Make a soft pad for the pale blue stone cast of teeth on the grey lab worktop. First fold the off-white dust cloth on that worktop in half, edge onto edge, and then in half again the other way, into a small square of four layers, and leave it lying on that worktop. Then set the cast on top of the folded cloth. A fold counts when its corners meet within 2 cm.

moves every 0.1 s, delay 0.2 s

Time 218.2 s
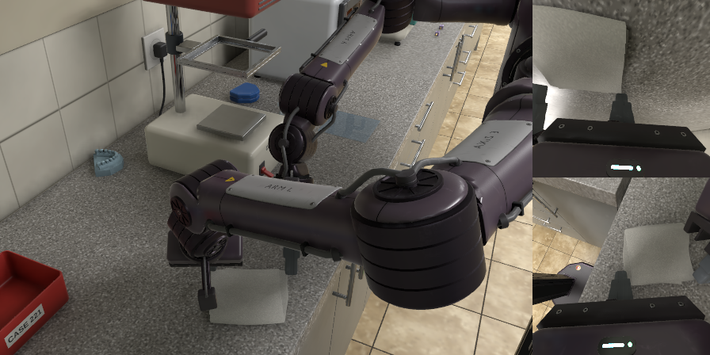C535 R513659407501586450400500499000e559570496 L479659411498585553400500496000e533568329

L502499500
hold
R501501501 L501501501
R501502501 L501502501
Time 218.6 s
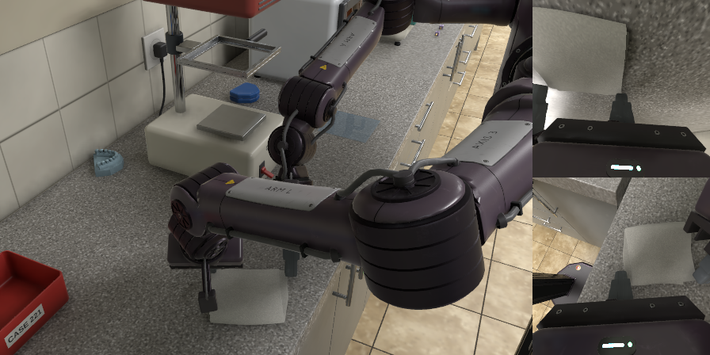C535 R513659407501586450400500499000e559570496 L479659411498585553400500496000e533568329

R502503501 L501503500
R502503501 L502503500
R502504501 L502504500
L501504500500500500500
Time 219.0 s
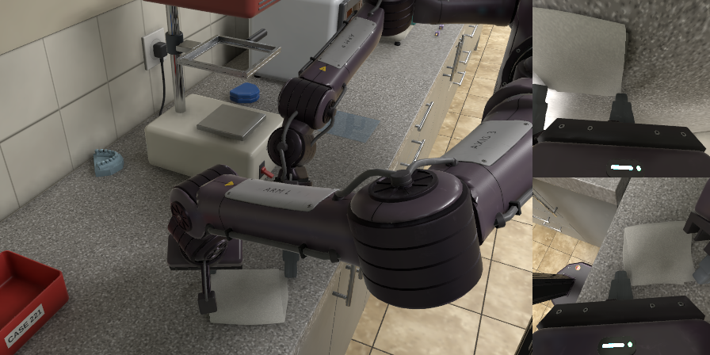C535 R513660407500586450400500499000e559571496 L479659411498585553400500496000e533568329

hold
hold
L503503501
R502503501 L505503502
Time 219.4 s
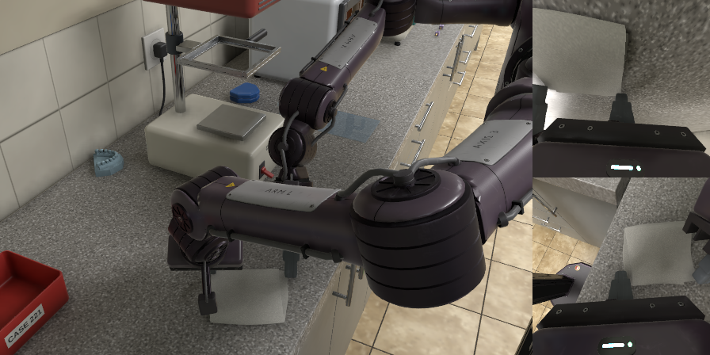C535 R513660407500586449400500499000e559571496 L479659411498585553400500496000e532568329

L507503504
L509503504
R502502501 L509503504
L508502503
